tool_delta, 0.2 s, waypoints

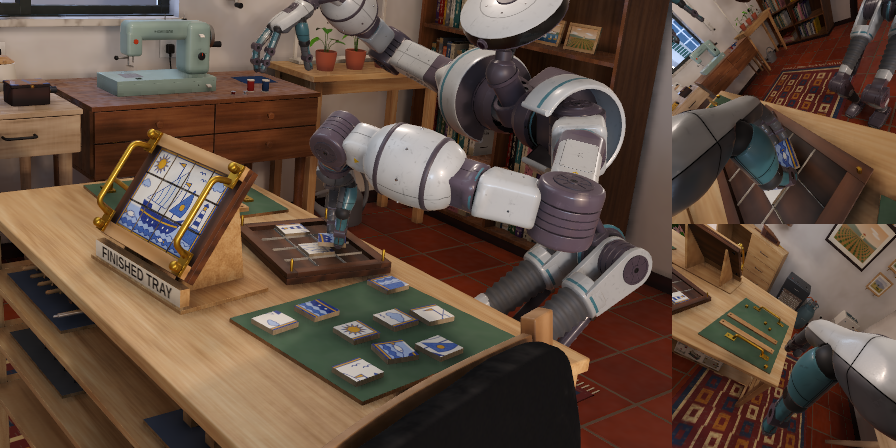R -103 399 2404, 0 100 0, -84 0 -55, 119, tips 21 -14 152, 30 130 154, 6 130 155. L 54 640 1807, 0 100 -4, 1 -4 -100, 53, tips 21 -21 153, 30 -94 155, 6 -95 155. Base. Camera 693, 2 32 95, 100 -8 0

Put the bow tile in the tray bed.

R500500500t500500500i500500500 L500484499501500488485t501490499i500507498m500504499 B500500500
